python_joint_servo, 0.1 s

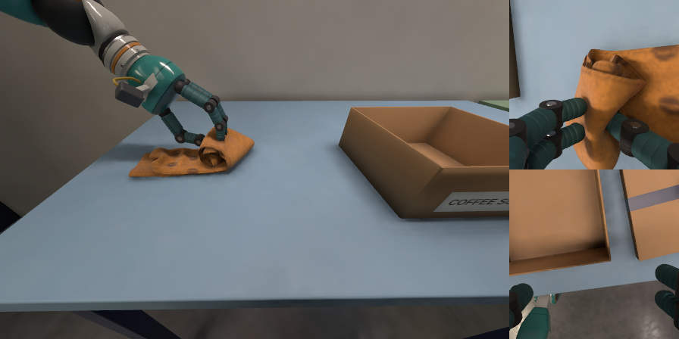R joints 78 94 -45 120 -76 95 -45, 398 -328 192, -1 0 -100, 6 -100 0, 100, tips 0 -59 146, 12 57 147, -12 58 147. L joints 95 76 -98 109 -49 30 117, 465 131 47, 6 -68 -73, -7 73 -68, 14, tips 0 17 145, 12 -14 146, -12 -14 146. Torso joints 438. Base. Head 9 37. Camera 190 13 188, 79 12 -61, 15 -99 0
right.servo_j([1.360, 1.636, -0.782, 2.100, -1.331, 1.658, -0.781])
right.gripper.move(0.100)
right.move_thumb(0.000, -0.059, 0.146)
right.move_index(0.012, 0.057, 0.147)
right.move_middle(-0.012, 0.058, 0.147)
left.servo_j([1.650, 1.326, -1.704, 1.902, -0.853, 0.518, 2.033])
left.gripper.move(0.014)
left.move_thumb(0.000, 0.017, 0.145)
left.move_index(0.012, -0.014, 0.146)
left.move_middle(-0.012, -0.014, 0.146)
torso.move(0.438)
base.move(0.000, 0.000, 0.000)
head.move(0.150, 0.650)

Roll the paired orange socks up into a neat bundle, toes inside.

right.servo_j([1.360, 1.636, -0.782, 2.100, -1.332, 1.658, -0.780])
right.move_index(0.012, 0.058, 0.147)
left.servo_j([1.645, 1.345, -1.696, 1.907, -0.847, 0.530, 2.019])
left.gripper.move(0.037)
left.move_thumb(0.000, 0.027, 0.146)
left.move_index(0.012, -0.027, 0.146)
left.move_middle(-0.012, -0.027, 0.146)
